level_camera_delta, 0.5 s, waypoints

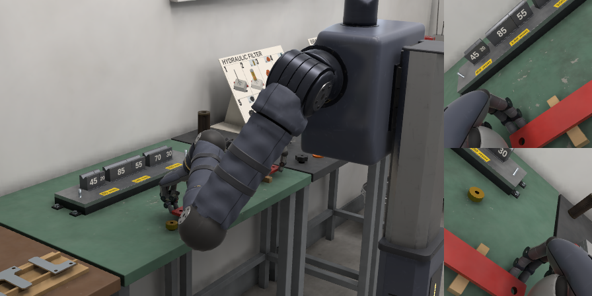R 164 662 1882, 0 100 0, -80 0 60, 33, tips 15 21 125, 24 69 126, 6 69 126, -10 40 66, -21 40 59. L -95 661 1539, 0 100 0, 80 0 -60, 35, tips 15 -21 124, 24 -71 125, 6 -71 125, -10 -40 66, -21 -39 59. Base. Camera 689, 0 31 95, 100 -1 0

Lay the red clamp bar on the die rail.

R500500500500500500481t503537487i497479493m499482493r500500497l500500497 L499500499499501500479t504465488i498517495m500518494r500500497l500499497 B500500499
